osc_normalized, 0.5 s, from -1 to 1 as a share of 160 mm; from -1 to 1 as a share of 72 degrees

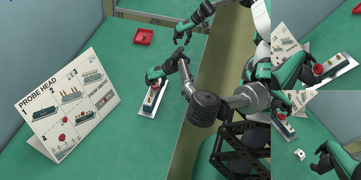R 467 -140 142, 0 0 -100, 94 34 0, 19, tips 15 23 124, 15 71 126, 6 43 74, -10 41 66, -21 39 59. L 501 149 87, 0 0 -100, -100 -7 0, 30, tips 15 -16 124, 15 -78 125, 6 -44 74, -10 -40 66, -21 -39 60. Base. Camera 203 1074 1036, 28 -64 -71, -92 -40 0

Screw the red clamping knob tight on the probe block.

[0.000, 0.000, 0.000, 0.000, 0.000, 0.000, 0.62, 0.000, 0.000, 0.000, 0.000, 0.000, 0.000, 0.000, 0.000, 0.000, 0.000, 0.000, 0.000, 0.000, 0.000, 0.000, -0.004, -0.003, 0.008, 0.000, 0.000, 0.000, 0.53, -0.001, -0.031, 0.000, -0.001, 0.033, 0.000, 0.000, 0.000, 0.000, 0.000, 0.000, 0.000, 0.000, 0.000, 0.000, 0.000, 0.000, 0.000]
